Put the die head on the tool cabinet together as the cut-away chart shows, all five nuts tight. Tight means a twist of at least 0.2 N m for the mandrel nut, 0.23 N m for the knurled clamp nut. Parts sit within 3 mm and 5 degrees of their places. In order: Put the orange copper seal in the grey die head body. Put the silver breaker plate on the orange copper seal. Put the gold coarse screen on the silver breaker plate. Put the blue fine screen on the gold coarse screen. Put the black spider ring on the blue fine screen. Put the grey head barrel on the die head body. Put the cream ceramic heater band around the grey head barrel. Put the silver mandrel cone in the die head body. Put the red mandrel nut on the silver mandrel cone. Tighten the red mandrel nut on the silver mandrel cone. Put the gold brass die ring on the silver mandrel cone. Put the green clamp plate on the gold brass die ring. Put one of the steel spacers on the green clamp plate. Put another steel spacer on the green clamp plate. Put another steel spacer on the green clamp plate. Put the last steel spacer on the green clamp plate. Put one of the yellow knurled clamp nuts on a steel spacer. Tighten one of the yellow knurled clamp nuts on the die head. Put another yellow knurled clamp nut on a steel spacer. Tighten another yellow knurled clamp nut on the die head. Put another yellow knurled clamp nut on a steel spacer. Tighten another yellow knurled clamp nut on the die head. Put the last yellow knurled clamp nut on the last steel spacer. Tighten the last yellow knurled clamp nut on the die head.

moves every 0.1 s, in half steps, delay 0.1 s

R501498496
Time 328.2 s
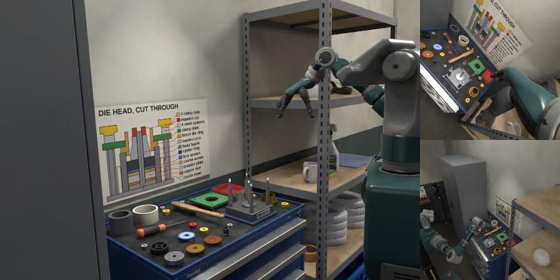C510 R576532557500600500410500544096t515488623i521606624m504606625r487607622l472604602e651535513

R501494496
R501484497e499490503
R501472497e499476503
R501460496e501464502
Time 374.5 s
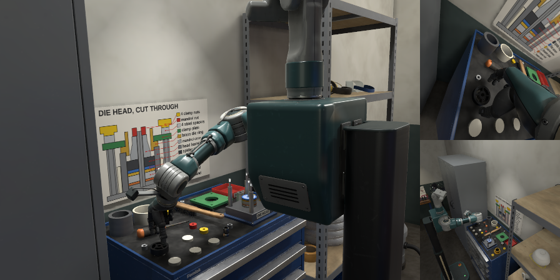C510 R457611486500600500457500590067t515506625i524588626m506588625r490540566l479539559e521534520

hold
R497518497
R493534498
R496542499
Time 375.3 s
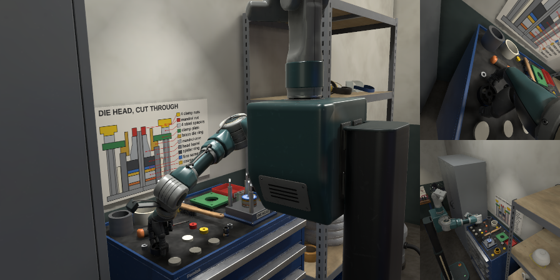C510 R456619487500600500457500590058t515510625i524584626m506582625r490540566l479539559e521540519

Rt500498500i500495500m501500500
Rt500501500i500499500m500498500
Rt501509499i500497499m500494499r500501498l500501499
R501496497t502517498i499494499m500492498r500500497l501500497
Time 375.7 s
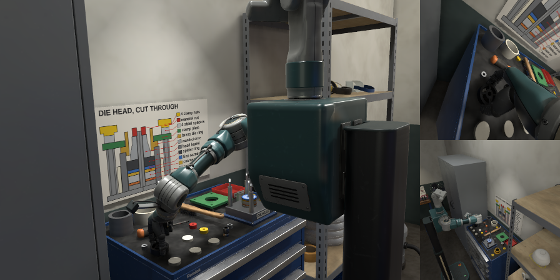C510 R456620486500600500457500590052t515512625i524579626m506580626r490540566l479539559e521540519

R503476501t502518498i499492499m500491498r500500497l501500497e505480507
R510452511t501518497i499490499m500490498r500500497l501500497e514466516
R538442535500498500500r500500497e547456540
R571448559t501518497r500500497l500500498e581456560
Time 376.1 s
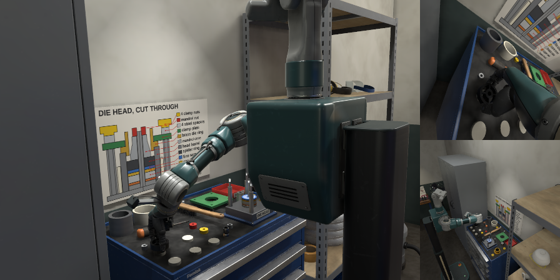C510 R457615488500600500457500590049t515514625i524578625m506578625r490540563l479539556e522536520

R588450577500498500500r500500497l500500498e602452565
R591450580500498500500e618452559
R591448575500498500500r500501497l500501498e627458549
R591446573500498500500e633458537
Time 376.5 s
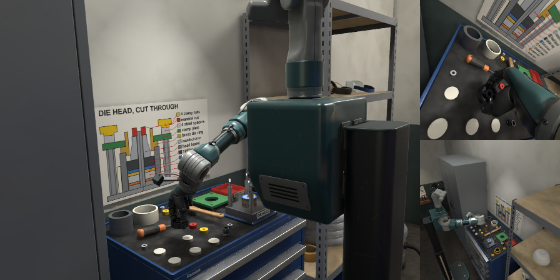C510 R474604502500600500456500590049t515514624i524577625m506578626r490540559l479539554e542527533

R592448577e644462526
R593448579499498498500r500501499l500501499e654470514
R592448581499496498500e662478500
R592448581502496499500e656488483
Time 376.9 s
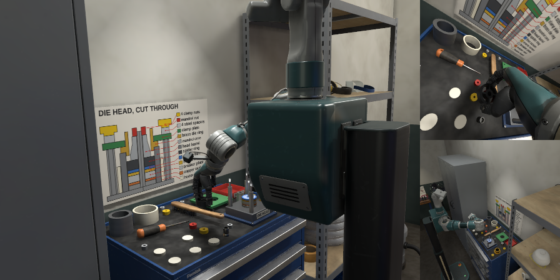C510 R496592521500600499454501589049t515514624i524577625m506578626r490541557l478541552e580518538

R592448581r499501499l500501499e655500471
R593448579500498500500e653514457
R593446579e638526447
R592452577500498500500e621532441
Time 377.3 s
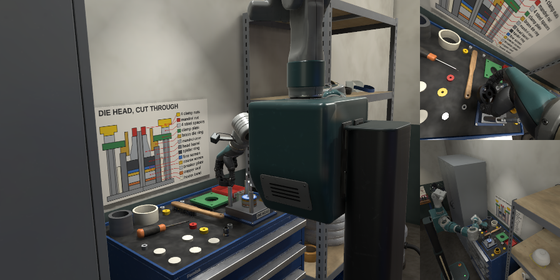C510 R513583537500600500453500588049t515514624i524577625m506578626r490542556l478542551e605518533

R586478571502498499500
R571510561502498499500
R543534535
R515542512
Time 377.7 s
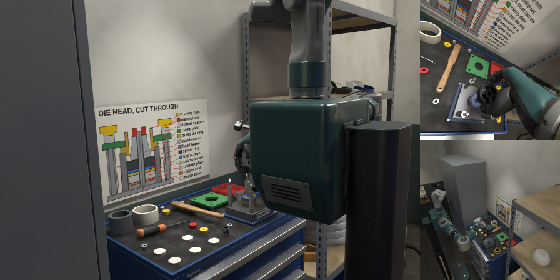C510 R532580554499600500451500587049t515514624i524577625m506578626r490542556l478542551e627527521

R499532498
R499514496
R501502496
hold
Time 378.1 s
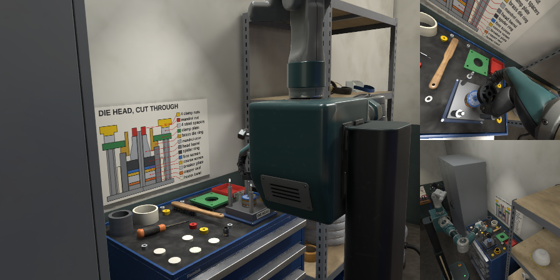C510 R532585554500600500451500587049t515514624i524577625m506578626r490542556l478542551e627527521

hold
hold
R497506497
R495514498501500497500
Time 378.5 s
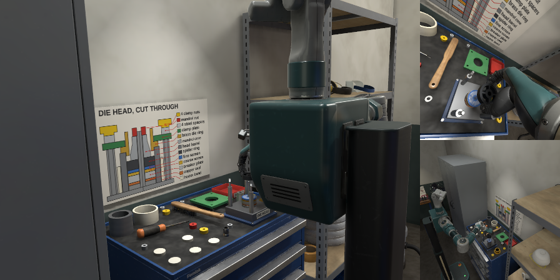C510 R533586554500600500451500587049t515514624i524577625m506578626r490542556l478542551e627527521

R496520499
R497522499
R501526497
R501530496
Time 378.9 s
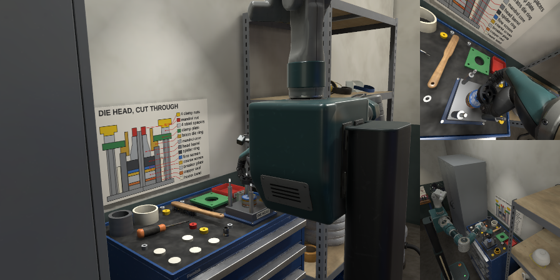C510 R532590555501600500451500587049t515514624i524577625m506578626r490542556l478542551e625527522

R501542496
R499552496
R501548496
R501534496
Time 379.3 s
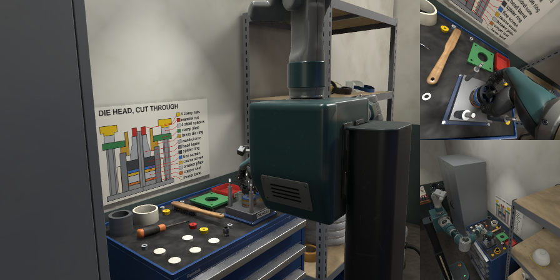C510 R532601555501600500451500587049t515514624i524577625m506578626r490542556l478542551e623528524

R501518496
hold
hold
hold
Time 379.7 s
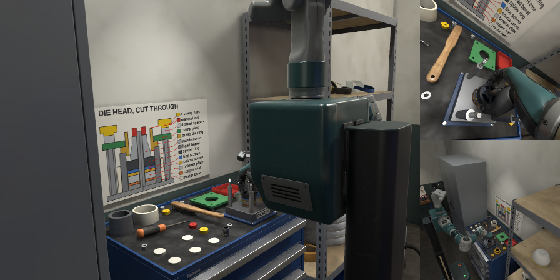C510 R532603555501600501451500587049t515514624i524577625m506578625r490542556l478542551e622528525

R501502497t500509499i500496499m500495499
Rt500501500i500500501m500500501
Rt500499500i500501500m500501500
R501502496t500499500i500502500m500502500
Rt500498500i500502499m500502499
R499500496t500498500i500503500m500503500
Rt500494500i500507500m500506500r500500503l500499503
